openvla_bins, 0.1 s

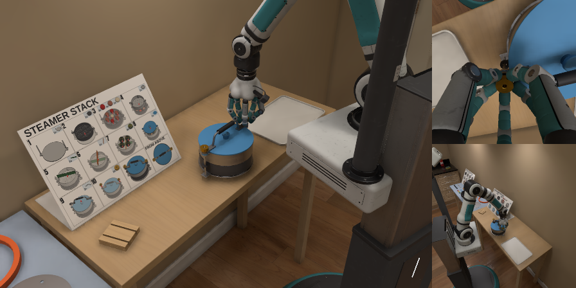R 95 -83 1423, 2 81 58, -92 -21 33, 21, tips 0 -18 146, 18 -5 146, 11 16 146, -10 15 146, -16 -5 146. Base. Camera 1763, -2 -81 -58

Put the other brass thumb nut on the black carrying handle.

128 128 128 128 128 128 10 128 127 128 130 128 129 129 129 129 127 129 129 127 127 129 128 128 128
